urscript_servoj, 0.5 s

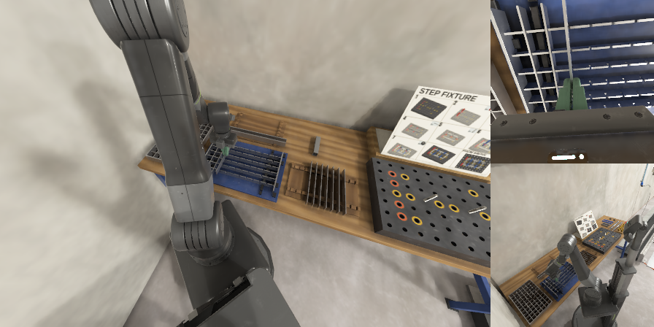R joints 26 33 110 0 38 24, 364 -219 58, 0 0 -100, -76 -65 0, 2. Torso joints 480. Base. Head -32 54. Camera -107 -39 659, 50 -30 -81, -52 -85 0
servoj([0.4485, 0.5673, 1.9196, 0.0006, 0.6572, 0.4195])
rq_move(251)
set_torso([0.480])
set_base([0.000, 0.000, 0.0000])
set_head([-0.5510, 0.9477])

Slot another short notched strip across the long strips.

servoj([0.4503, 0.5753, 1.9237, 0.0007, 0.6447, 0.4172])
rq_move(255)
